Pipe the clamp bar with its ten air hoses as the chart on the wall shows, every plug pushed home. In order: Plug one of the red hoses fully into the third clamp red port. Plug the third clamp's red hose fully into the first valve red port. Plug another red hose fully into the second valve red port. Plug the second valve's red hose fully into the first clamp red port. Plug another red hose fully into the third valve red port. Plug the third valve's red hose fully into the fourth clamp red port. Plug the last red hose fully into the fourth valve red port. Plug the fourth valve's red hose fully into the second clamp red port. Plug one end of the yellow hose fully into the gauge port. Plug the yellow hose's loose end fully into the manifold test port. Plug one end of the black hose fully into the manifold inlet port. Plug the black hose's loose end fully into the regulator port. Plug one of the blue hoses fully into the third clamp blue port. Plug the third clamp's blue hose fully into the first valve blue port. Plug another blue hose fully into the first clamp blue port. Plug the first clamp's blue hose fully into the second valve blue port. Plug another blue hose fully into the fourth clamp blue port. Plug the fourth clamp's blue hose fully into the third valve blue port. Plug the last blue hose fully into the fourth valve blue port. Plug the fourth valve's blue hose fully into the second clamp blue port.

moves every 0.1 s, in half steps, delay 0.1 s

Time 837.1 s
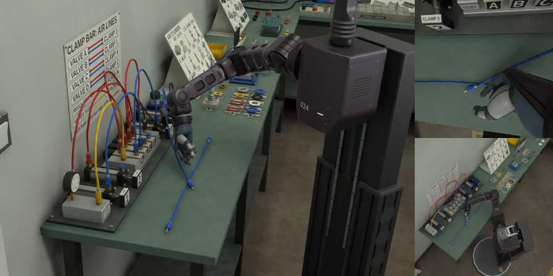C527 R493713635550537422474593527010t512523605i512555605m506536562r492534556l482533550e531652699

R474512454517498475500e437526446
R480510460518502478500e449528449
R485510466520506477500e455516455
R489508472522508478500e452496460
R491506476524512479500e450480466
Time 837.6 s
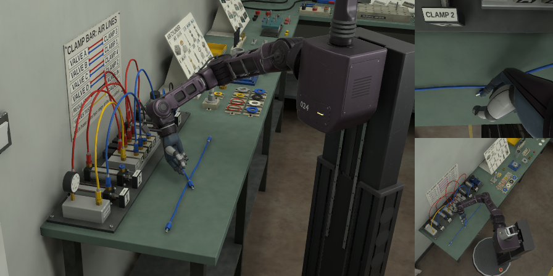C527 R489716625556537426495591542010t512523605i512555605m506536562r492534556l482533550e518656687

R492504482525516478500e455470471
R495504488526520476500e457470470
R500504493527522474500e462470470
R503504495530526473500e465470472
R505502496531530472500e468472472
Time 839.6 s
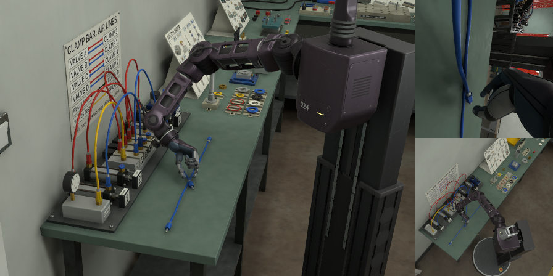C527 R494722629512567427598502519010t512523605i512555605m506536562r492534556l482533550e506644680

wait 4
R503498499
hold
hold
R504500498
hold
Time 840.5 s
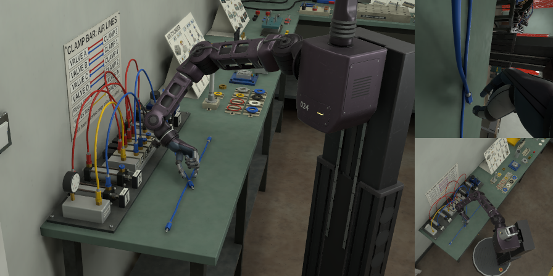C527 R495722629512567427598503519010t512523605i512555605m506536562r492534556l482533550e506643680

hold
R504510498500500504500t500503499i500498499
R507522497499498506500t501508498i501492498m500500499r500500498l500500499
R508526498499498506500t501504499i501497499m499500500r500500499
R507522500t501509498i501492498m500500498r500500498l501500498
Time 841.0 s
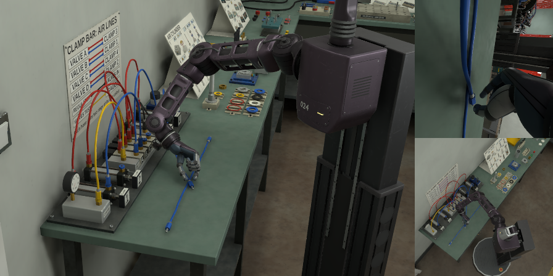C527 R495726629511567426598506520003t513528603i513550604m505536562r492534555l482533550e506645679

R517510503t501514495i502487495m500500497r500500497l501500498
R525504505
R522500506t500492502i499507502m500500502r500500502l500500501
Rt500490503i498509503m500500502r500500502
R501500498t501489503i499510503
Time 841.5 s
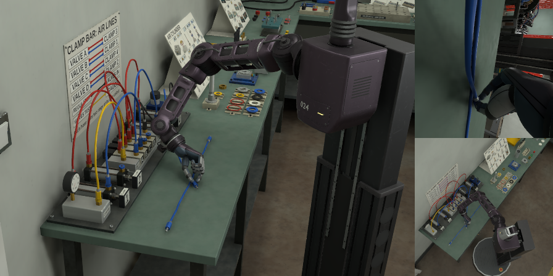C527 R499727630510567426598507519005t512527604i513552605m505536561r492534554l482533549e507645681

R496502495t500495501i499504501m500500501r500500501l500500501
R498506496t500500499i500499500
R499510497t500503499
hold
hold
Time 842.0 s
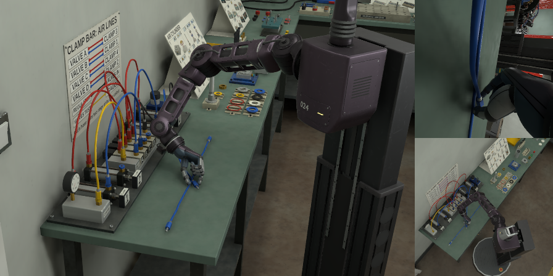C527 R498729630510567426598506519010t511523604i513555606m505536562r492534555l482533550e507646680

Rt502502500
Rt503502500
Rt503503500
hold
Rt502506500i501493500
R505502499
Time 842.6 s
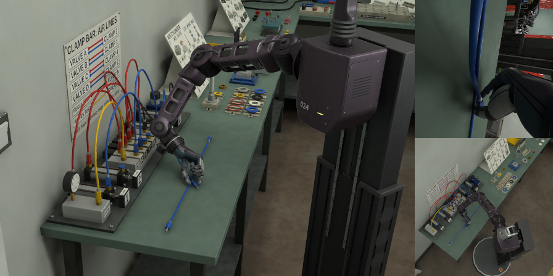C527 R498729630510567426598507519008t511524605i513553606m505536562r492534555l482533550e507646680

Rt502506500i501492500
R505502499t502503499i500495499
R505498499t504520493i504480492m500500499r500500499l500500499
R504492498t506535484i507467481m500500497r500500497l500500498
R503484499t508543475i510461471l501500498
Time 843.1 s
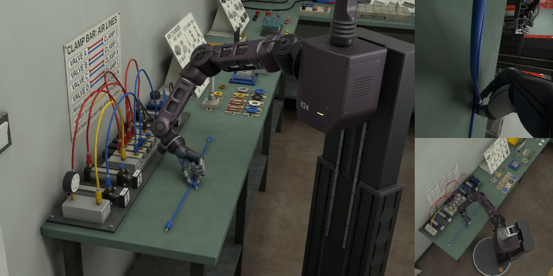C527 R499728630510567426598507519002t511527605i513547606m505536561r492534554l482533549e507645681

R501474498t506536482i507467479m500500497l501501498
R501474498t505528488i505473486m500500497r500500498l501501498
R501484498t505521492i504479490r500500498
Rm500500497r500500498l500500498
Rr500500498l500500498
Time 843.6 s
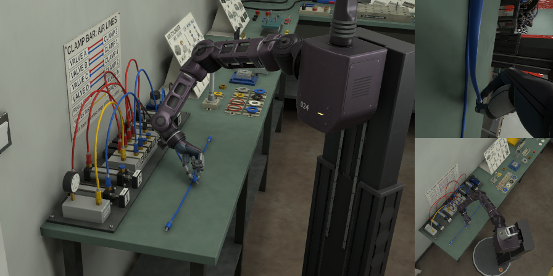C527 R499724630510567426598506519002t510528605i514547606m506537557r492534551l483533546e508643683

hold
Rm500500498r499500498l500500498
hold
Rm500500498r500501498l501499501
Rr500501499
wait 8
R501492498495492509500
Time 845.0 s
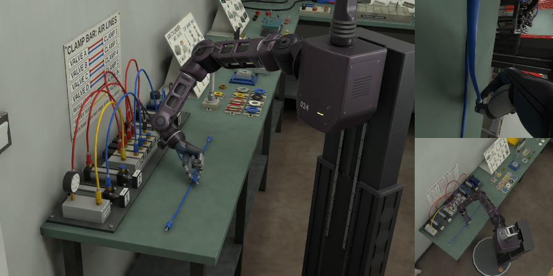C527 R499724630510567426598506519002t510528605i513547606m506537553r492534548l483532545e507643683

R499488497489484519500
R495488497483474532500
R493490496478466541500
R493492496473464545500
R492494498471464545500
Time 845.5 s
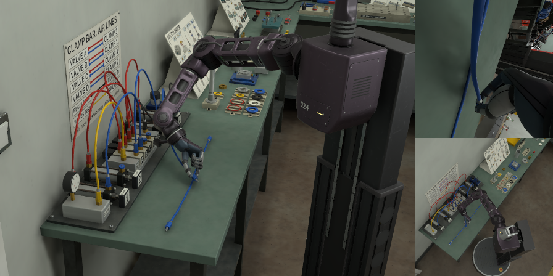C527 R498721629511559420588533536002t510528605i513547606m506537553r492534548l483532545e509640686

R491494499470466543500
R490494501468470542500
R492496502467472541500
R491496504465474540500
R492496505467476536500
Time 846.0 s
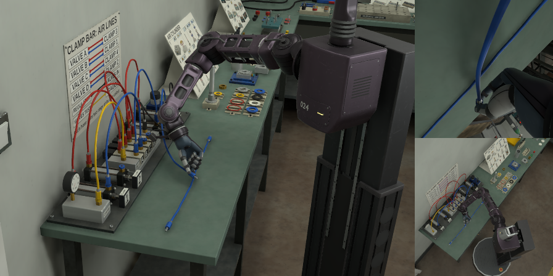C527 R495720629516539410557571541002t510528605i513547606m506537553r492534548l483532545e513638690

R491494507468480534500
R493492508466482533500
R494492510465486531500
R493492512465488528500
R494490515467490524500
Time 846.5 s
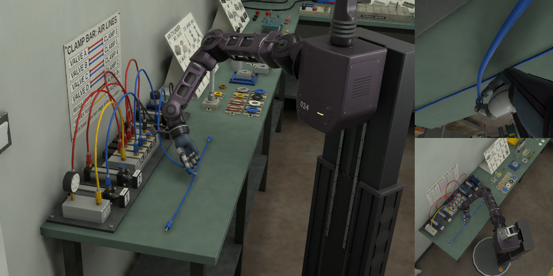C527 R493718631522517404528593523002t510528605i513547606m506537553r492534548l483532545e516637693

R494488515469490526500
R495488516471494522500
R496490514475496518500
R498492511481498512500
R499492509487500511500
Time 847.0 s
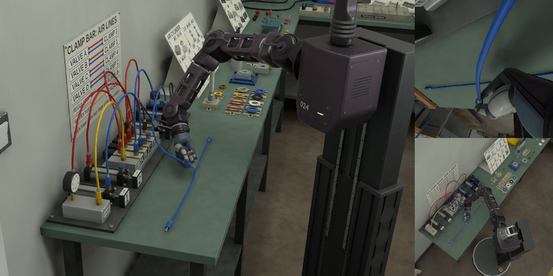C527 R492714635527498404509600500002t510528605i513547606m506537553r492534548l483532545e518639694

R500492512488502509500e526522515
R499490513485502510500e529524515
R499488518485504510500e530524516
R496484523486506512500e532518517
R498482527486508512500e535514519
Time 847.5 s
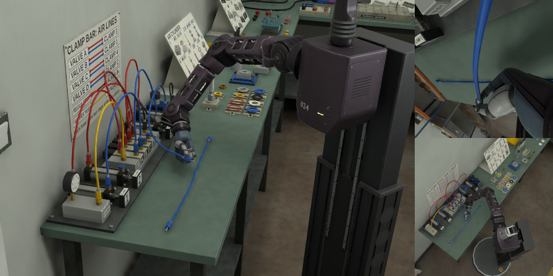C527 R491712639526488404500599488002t511528605i513547606m506537553r492534548l483532545e525643698

R498478531486510515500e543512521
R498476534488514516500e548508524
R500474539494518518500e555500528
R498472543498520520500e560492529
R498468546504522521500e566488530
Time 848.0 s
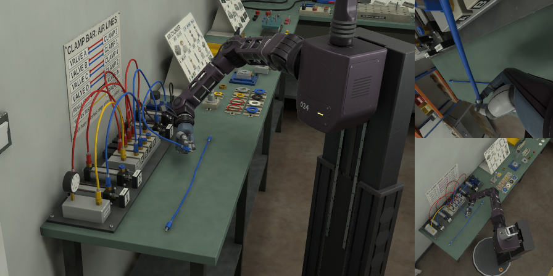C527 R490706648517483403484597481002t511528605i513547606m506537553r492534548l483532545e537643705

R497466547510524522500e580490529
R497466545516524524500e592504525
R496466542521522524500e596520515
R496468542527522525500e596528506
R493470543531520526500e587528498
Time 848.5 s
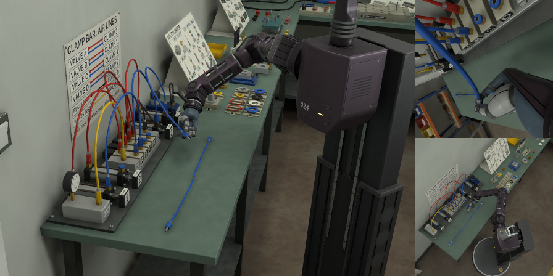C527 R489699660499498400463593498002t511528605i513547606m506537553r492534548l483532545e560645710

R493470540536518526500e573522495
R492472537539516528500e562518493
R491476534542514527500e553514492
R491478532545512527500e540514491
R488478528546512525500e536514491
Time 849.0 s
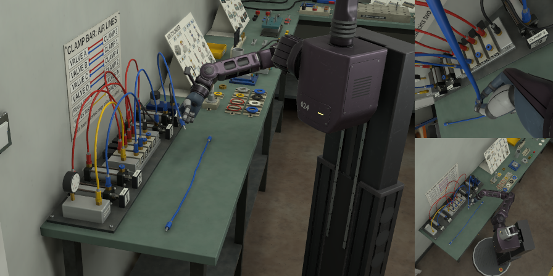C527 R487693671482529406445576534002t511528605i513547606m506537553r492534548l483532545e575649708

R487480525547510526500e530522488
R487484522547506523500e521534484
R486486520548506521500e513546478
R483488518548506521500e507556472
R482490515549504520500e501562468
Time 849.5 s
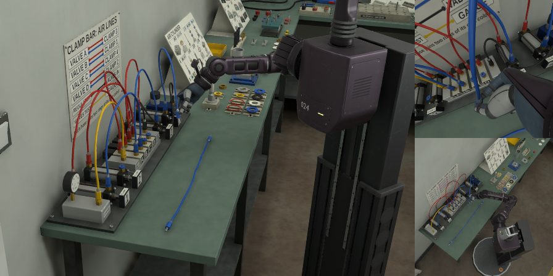C527 R483689678467558426436543563002t511528605i513547606m506537553r492534548l483532545e581658704

R480494514550504518500e491566464
R472498511548504517500e483556469
R448512509537502513500
R425526504524502507500
R412542492512502503500
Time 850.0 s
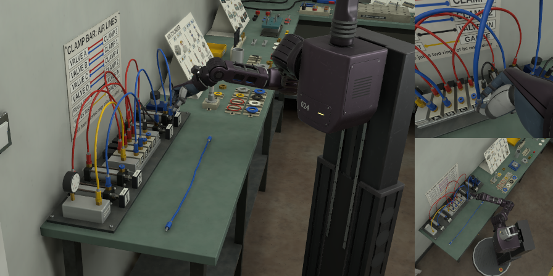C527 R474690683456576452434508574002t511528605i513547606m506537553r492534548l483532545e573670698

R417550479
R434546475502500501500
R455536478
R478520487
hold
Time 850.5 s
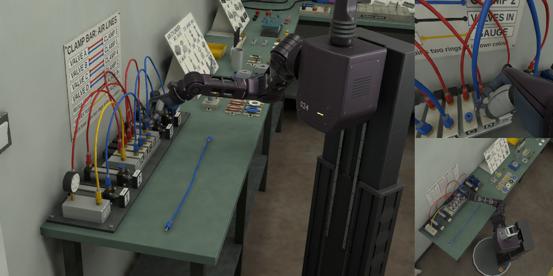C527 R457701679455577455434505575002t511527605i513547606m506537553r492534548l483532545e559675693

R499500497
hold
hold
hold
hold
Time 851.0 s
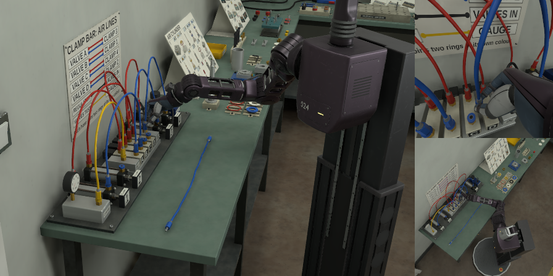C527 R457701679455577455434505575002t511527605i513547606m506537553r492534548l483532545e559675693

R497504482495500488500
R492510470493500477500
R493512473494500478500
R498512485498500487500
R501508491
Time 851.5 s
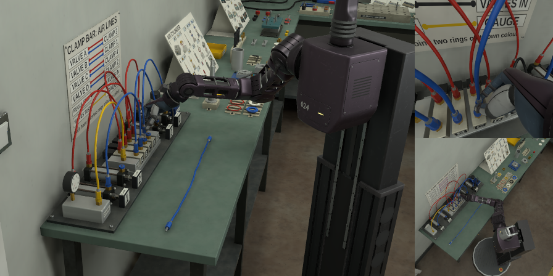C527 R456704674464580453435515575002t511527605i513547606m506537553r492534548l483532545e553673694

R500506496
R501508498
R501510498
R501508498
R501506498
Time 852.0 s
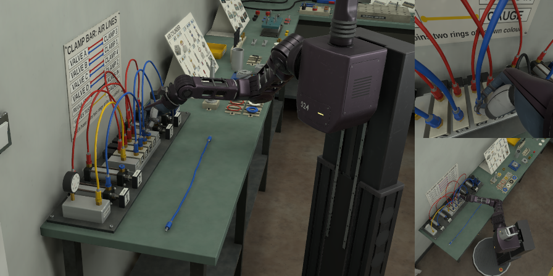C527 R456706674465580452435516575002t512527605i513547606m506537553r492534548l483532545e553674693

hold
hold
R501508498e501496503
R501512498
hold
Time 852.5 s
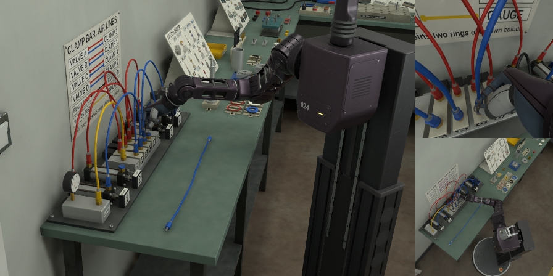C527 R456706674464580452435516575002t512527605i513547606m506537553r492534548l483532545e553674693

R502510497
hold
hold
R502508497
R502510497
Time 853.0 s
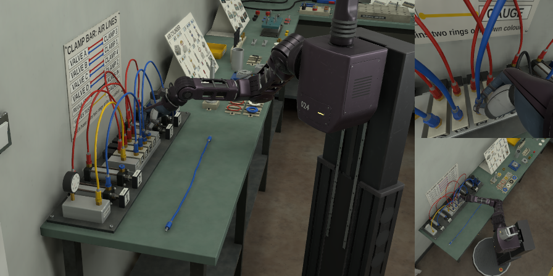C527 R456707674464580452435516575002t513527605i513547606m506537553r492534548l483532545e553674693

R502512497
R502514497
R502514497
hold
R502512497501500498500
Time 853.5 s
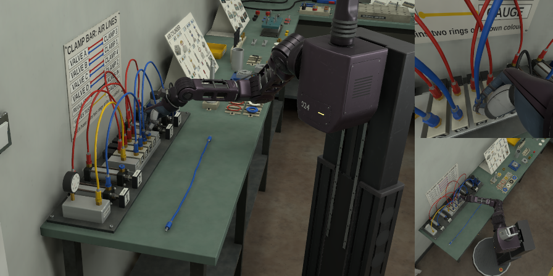C527 R456707674464580452435515575002t513527605i514546606m506537553r492534548l483532545e553674693

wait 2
R500506496t500512497i502489496
R500502496t499500500i500499500
R500502496t500498500i500502500
R500500496502498501500t500497500i499504500
R500496496508494502500t500496499i499508499m500500502r500500501l500500501
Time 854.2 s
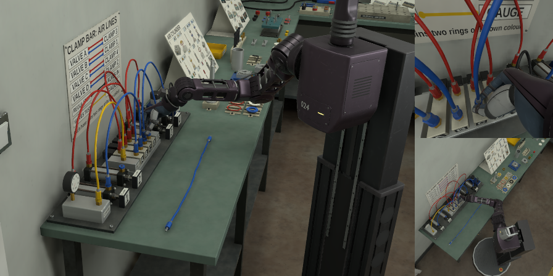C527 R456707674464581453435515575006t513524605i514548606m506537553r492534548l483532545e553674693

R501490494517490503500i499508499r500500503
R501486494525488505500t500500499i500505499m500500505l500501503
R501484494526486506500t500502500i500501500r500499505l500500503
R500488496517490503500
Rm500500502r500500504
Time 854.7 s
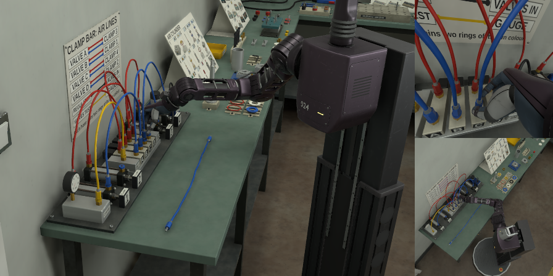C527 R456705673465586463428501570011t513523605i513555605m506536558r492534553l482533548e553672695

R501500498502500501500r500500502l500500501
Rm500500502l500500501
hold
Rm500500502
R499496497t499506500i500496500m499500502
R499490497
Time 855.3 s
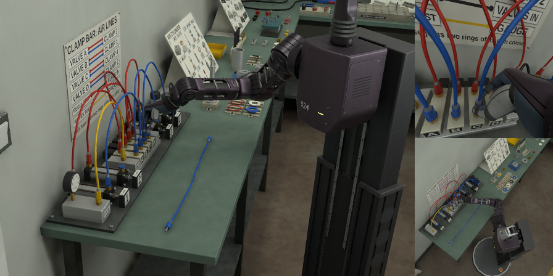C527 R456705673465587464428500569010t513524605i513555605m506536561r492533555l482532550e553672695

R499488497t499506500i500496500
R499494497t500504499i500496500
Rt501505498i501497499
Rt502516494i503486495m500500499r500501499l500501499
R501502498t504527487i505476487m501500497r500500497l501500498
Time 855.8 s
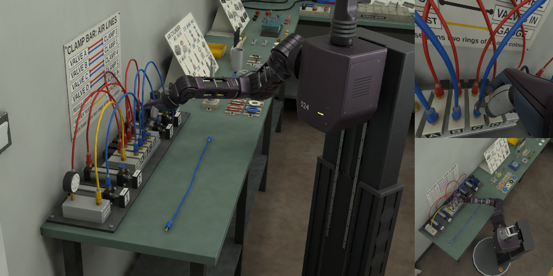C527 R456703673465587464428500569000t512531604i514549605m505536562r492533555l482532550e553672695

R501506498t505535479i506468479
R501510498t505535478i506468478m500500497l501500498
R501514498i507468479m500500497r500500498l500500498
R500520500t505534480i506469480r500500498
R500524500t505532481i506470481m500500497r500500498l500500498
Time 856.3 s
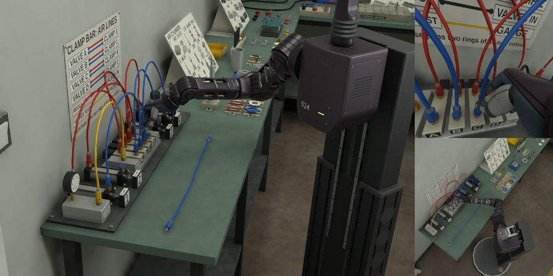C527 R456704673464586464428499569000t513533603i514548604m505536558r492534552l483533547e553673694

R500528500t505530483i506471483r500500498
R501534498t504529484i505473484m500500497r500500498l500501498
R501538498t504528485i505474485r499500498e501504498
R501540498t504527486i505474486m500501498r499501498e501504498
R500540500t503527486l500501499e502508497
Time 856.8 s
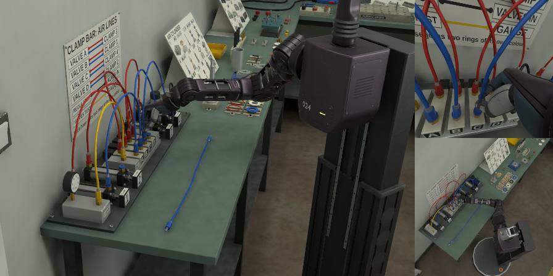C527 R456705673464586464428498569000t513533603i514548604m505537554r492533549l482534544e553673694

R499534502m500501499e503508495
Rr500501499e503508495
hold
R499526502t504529485i505473485r500501499l500501499
R499512502
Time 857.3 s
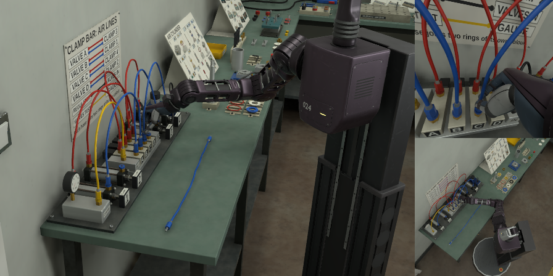C527 R456706673463586464427498569000t513533603i514548604m505538553r491535547l482535543e553673694

R499502502
R499494502
R500492500
Rt504528486i505475486r500501500
Rt503527487i504476487
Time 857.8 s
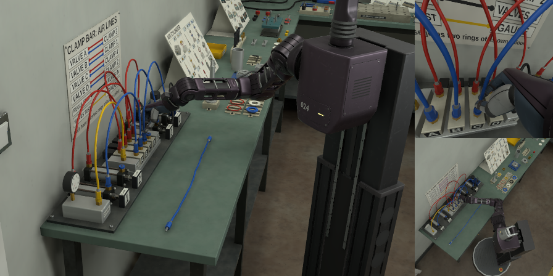C527 R456705673465587464428500569000t513532604i514547605m505538553r491535547l482535542e553672695

Rt503525488i504478488
Rt503524489i504479489
Rt503523490i504479490
Rt502516494i502486494m500500502r500500501l501499502
R503494502t501502498i501498498m500500504r500499503
R508488510t500492500i499506500m500498507r500497506l501497505
R516482512t500491500i499508500m500499507r500498507l500498506
R531482507t500491501
R547484500500498500500t500496501i499504501
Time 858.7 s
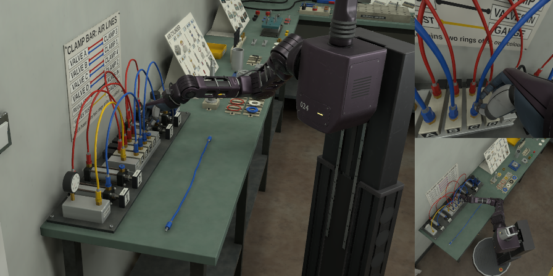C527 R458702675465586464428500569007t512525604i513554605m506536560r492533554l482532548e556671696

R574476500505488508500m500500502
R597468504511476513500e614474519
R607472515521470519500i500499500
R604486525531472523500e639486482
R595508531542478523500e634516447
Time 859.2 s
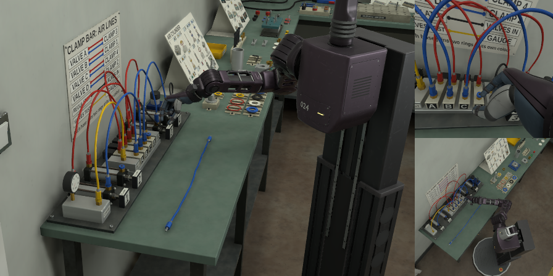C527 R479696678462586467419485556011t513523605i512556605m506536563r492534555l482533550e584667698

R584526531548488517500e615524431
R574540532554496511500
R566546534555502502500
R557548534555506493500e550520444
R550548534556510484500e532522449
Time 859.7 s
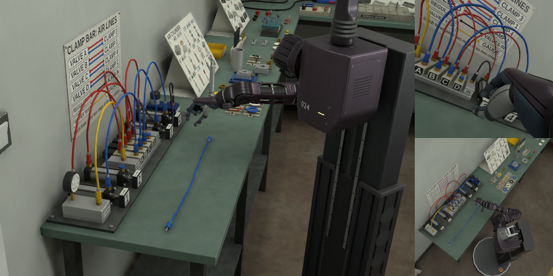C527 R499704688455589503418457537011t513523605i512556605m506536563r492534555l482533550e606672681

R540546535554512476500
R532540536553512469500
R523534535550510462500
R517530534546508458500
R509526531540506452500
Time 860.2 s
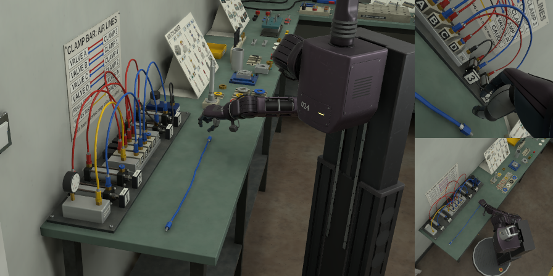C527 R508714699479586547410464525011t513523605i512556605m506536563r492534555l482533550e605678676

R504522528537506450500
R500520523531504451500
R498520520527502455500e448512520
R496524511518500466500e459516506
R497524505512500477500e473518495
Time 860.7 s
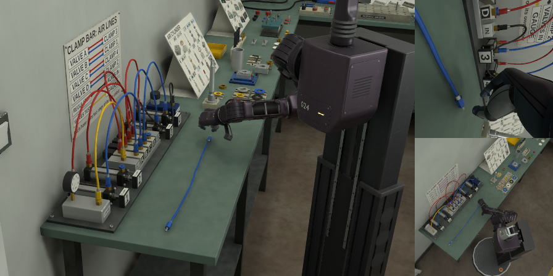C527 R510720707513570570403496522011t513523605i512556605m506536563r492534555l482533550e593681681

R500516500504500489500e485512494
R499506497
hold
R499498497500500500500
hold
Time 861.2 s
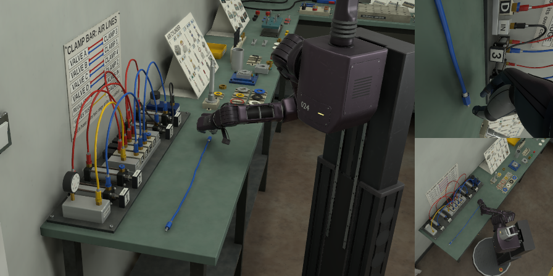C527 R510722707518567572402502522011t513523605i512556605m506536563r492534555l482533550e591682680

R499506497
R500518496
R501526494
R500526496
R502522497
R501516498
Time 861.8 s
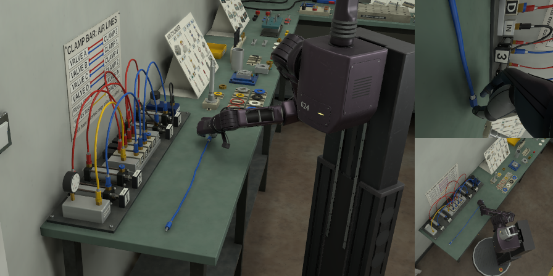C527 R511727707518567572402502522011t513523605i512556605m506536563r492534555l482533550e591684678

R499510497
hold
hold
R501502498t500506500i501495500
hold
